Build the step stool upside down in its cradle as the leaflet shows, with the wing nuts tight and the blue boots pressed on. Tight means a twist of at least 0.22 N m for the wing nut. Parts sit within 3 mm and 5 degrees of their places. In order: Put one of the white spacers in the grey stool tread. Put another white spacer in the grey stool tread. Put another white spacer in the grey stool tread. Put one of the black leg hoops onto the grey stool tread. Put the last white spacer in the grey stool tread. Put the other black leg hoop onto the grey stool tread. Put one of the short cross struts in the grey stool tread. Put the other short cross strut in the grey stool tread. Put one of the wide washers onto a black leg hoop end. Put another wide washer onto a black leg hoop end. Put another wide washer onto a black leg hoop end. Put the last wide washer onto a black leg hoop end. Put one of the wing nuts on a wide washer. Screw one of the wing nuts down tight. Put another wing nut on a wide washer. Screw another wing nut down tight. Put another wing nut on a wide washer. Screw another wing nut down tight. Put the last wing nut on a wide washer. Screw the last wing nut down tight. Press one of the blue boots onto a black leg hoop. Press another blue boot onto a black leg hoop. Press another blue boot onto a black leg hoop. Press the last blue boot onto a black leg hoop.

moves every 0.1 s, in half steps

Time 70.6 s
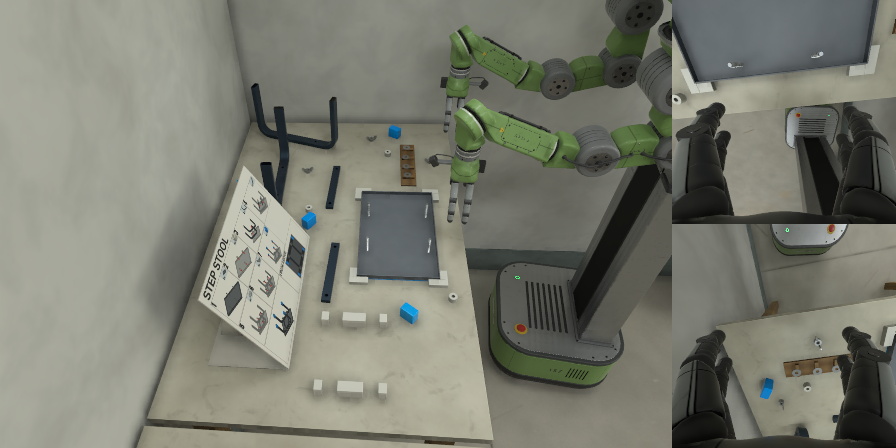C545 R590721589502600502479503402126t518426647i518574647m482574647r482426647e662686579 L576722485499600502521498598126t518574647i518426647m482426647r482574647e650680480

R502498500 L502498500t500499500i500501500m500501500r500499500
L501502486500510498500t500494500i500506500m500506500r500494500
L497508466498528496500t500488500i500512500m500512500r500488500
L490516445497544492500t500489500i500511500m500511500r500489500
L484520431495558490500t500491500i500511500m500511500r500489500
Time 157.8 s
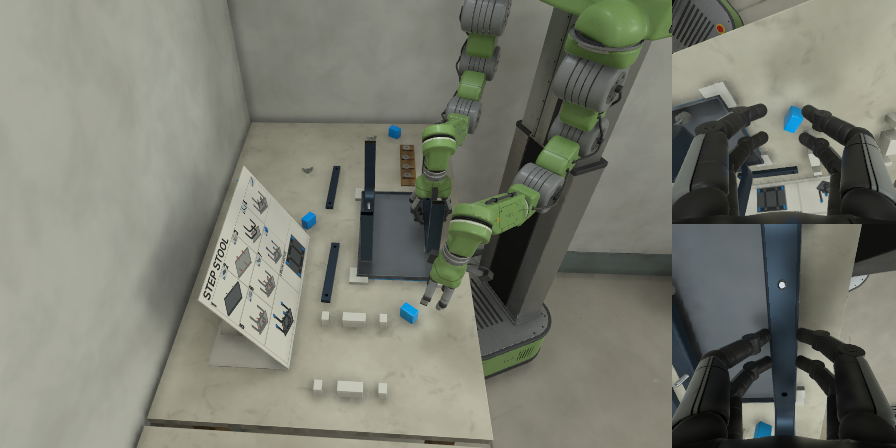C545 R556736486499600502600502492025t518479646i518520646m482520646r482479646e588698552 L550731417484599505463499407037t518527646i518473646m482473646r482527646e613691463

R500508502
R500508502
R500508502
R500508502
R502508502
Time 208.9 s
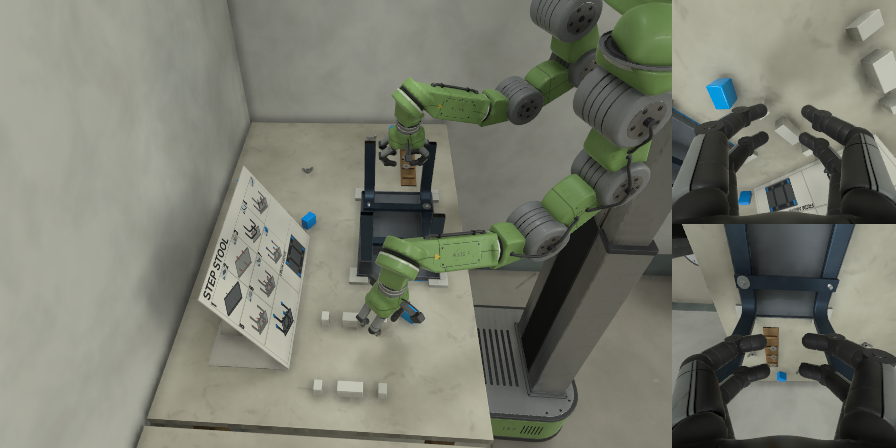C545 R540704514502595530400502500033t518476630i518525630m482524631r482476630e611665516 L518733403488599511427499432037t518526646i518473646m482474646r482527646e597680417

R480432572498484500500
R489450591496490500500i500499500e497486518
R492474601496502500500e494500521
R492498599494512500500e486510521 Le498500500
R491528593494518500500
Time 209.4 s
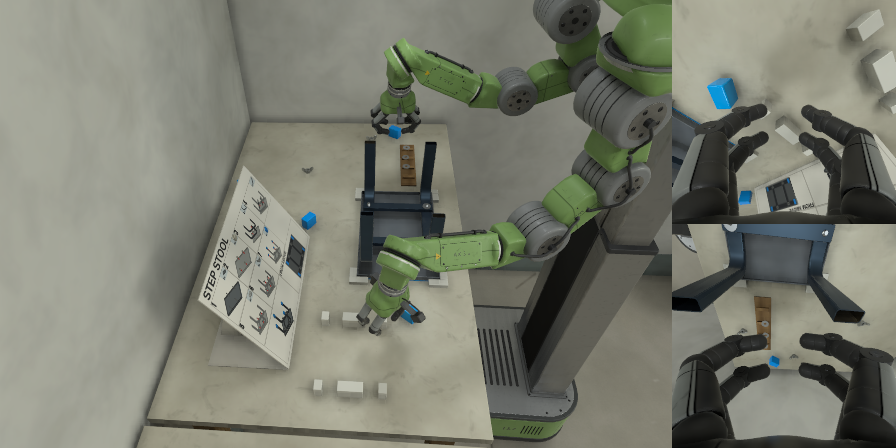C545 R537696538502597525400502500031t518476630i518524630m482524631r482476630e609661521 L518733403488599511427498432037t518526646i518473646m482474646r482527646e597681417

R493554585496522500500
R496572577498522500500e487540519 Le500498500
R501580568498520500500
R509588563498516502500
R517592559500512504500
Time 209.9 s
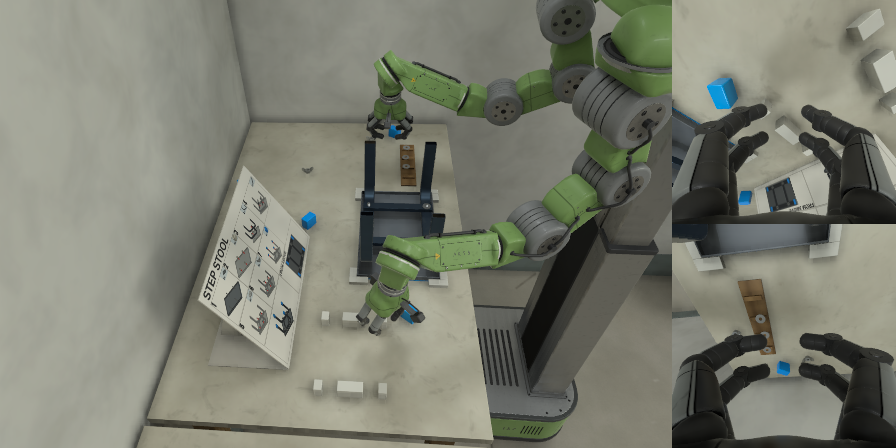C545 R537717557507598521402503517031t518476630i518524630m482524631r482476630e606672526 L518733403488599511427498432037t518526646i518473646m482474646r482527646e597680417

R530596548500504502500
R541594537502498502500
R552588528502492502500
R558578523502488502500
R552560522502490502500
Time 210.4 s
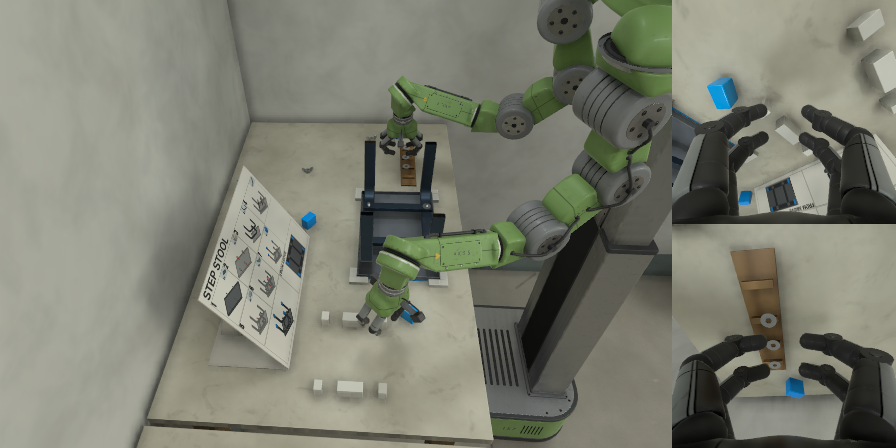C545 R548739566506597522401503512031t518476630i518524630m482524631r482476630e616683525 L518733403488599511427498432037t518526646i518473646m482474646r482527646e597680417

R539542517502492502500
R525524510502494500500
R512512503
R504504502
hold
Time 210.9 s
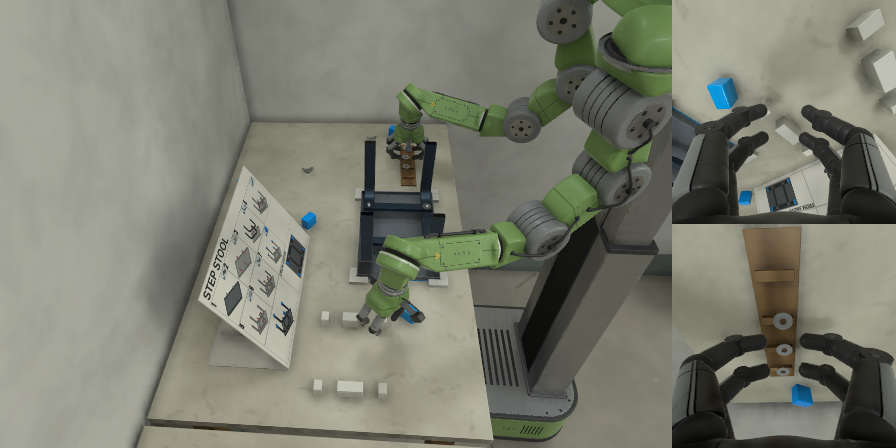C545 R552744568505597523400503509031t518476630i518524630m482524631r482476630e621685524 L518733403488599511427498432037t518526646i518473646m482474646r482527646e597680417

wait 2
R502500500
R502506500
R500510500
R500510500
R502508500
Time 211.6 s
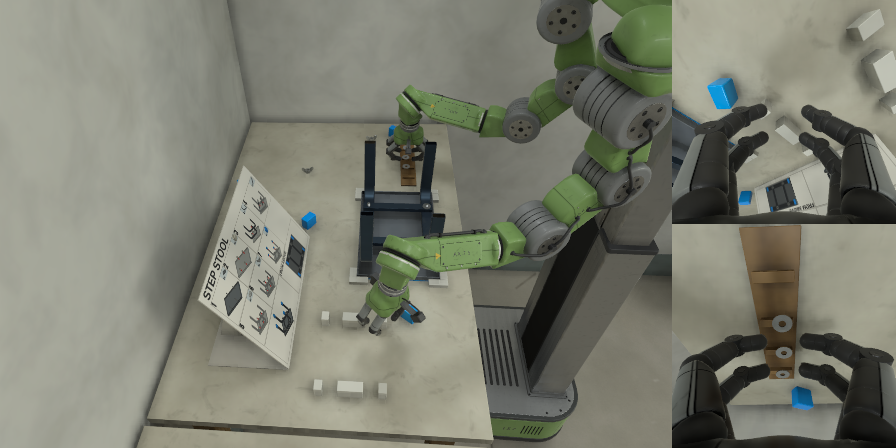C545 R552746568505597523400503509031t518476630i518524630m482524631r482476630e621685524 L518733403488599511427498432037t518526646i518473646m482474646r482527646e597680417

R504510498
R502510498
R502508500
R502508500
R502508500
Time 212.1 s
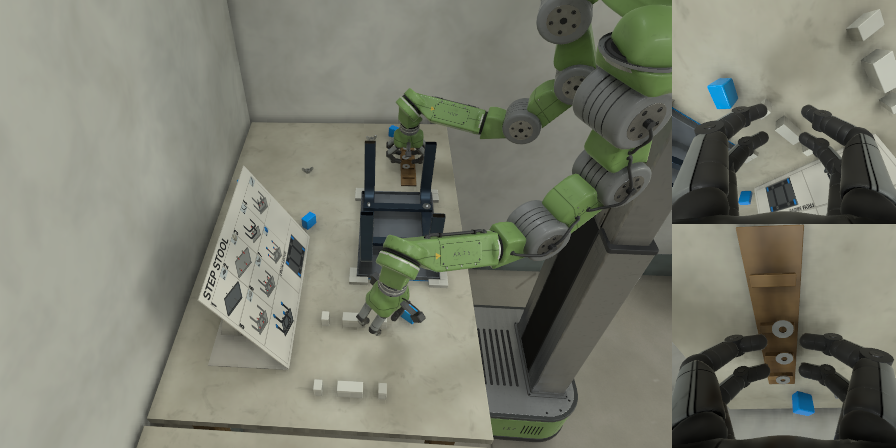C545 R552749568505597523400503509031t518476630i518524630m482524631r482476630e621686524 L518733403488599511427498432037t518526646i518473646m482474646r482527646e597680417

R502508500
R502508502
R502508502
R502506500
R502504500
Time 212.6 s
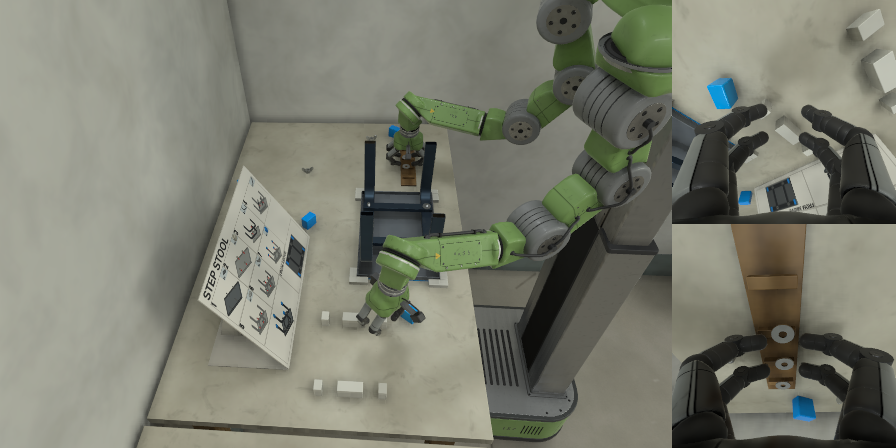C545 R552751568505597523400503509031t518476630i518524630m482524631r482476630e621686524 L518733403488599511427498432037t518526646i518473646m482474646r482527646e597680417

R502504500
hold
R502502500
hold
R502500500
Rt500500501
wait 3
Rt500500501
Rt500501501i500499500m500498500r500501500
Rt500505500i500495500m500495499r500505500
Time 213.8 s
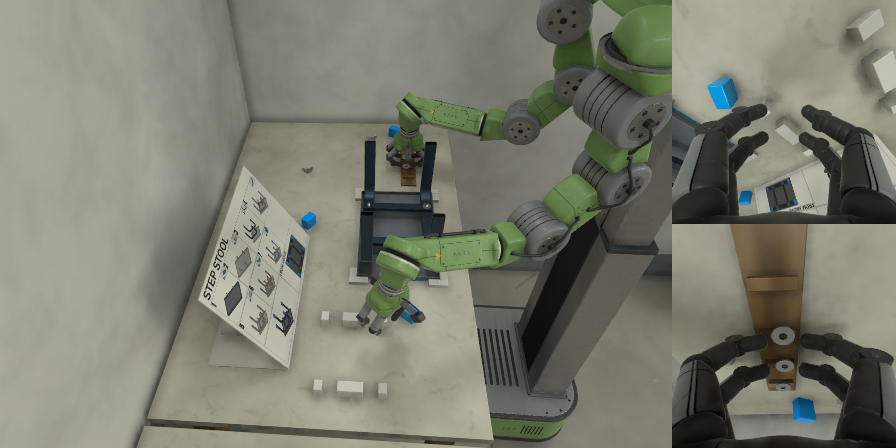C545 R553751568505597523400503509031t518477631i518523630m482523631r482476630e621686524 L518733403488599511427498432037t518526646i518473646m482474646r482527646e597680417

Rm500495500
Ri500495500m500495500r500505500
Rt500502500i500495500m500495500r500505500
Ri500495500m500495500r500505500
Rt500502500i500501500m500495500r500505500
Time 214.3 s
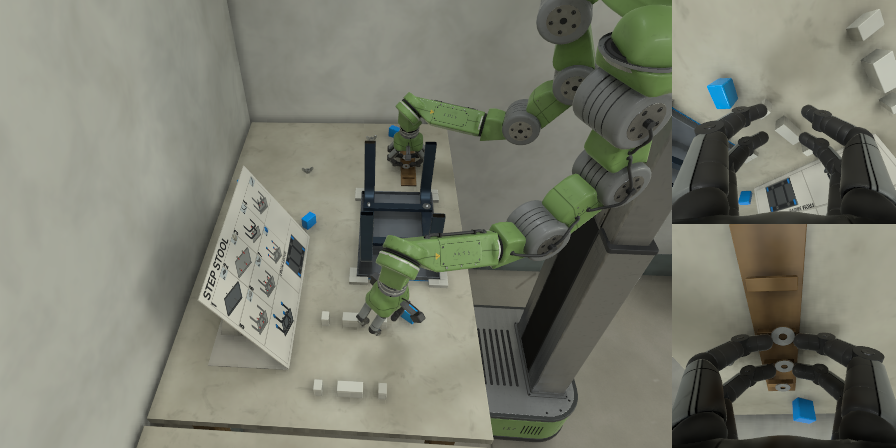C545 R552751568505597523400503509019t518482630i518517631m482516631r482484630e621686524 L518733403488599511427498432037t518526646i518473646m482474646r482527646e597680417

R502498500t500503501i500501500m500495500r500505500
Rt500504501m500495500r500505500
R502498500t500504500m500495500r500505500
Rt500499500m500495500r500505500
Rm500495500r500505500
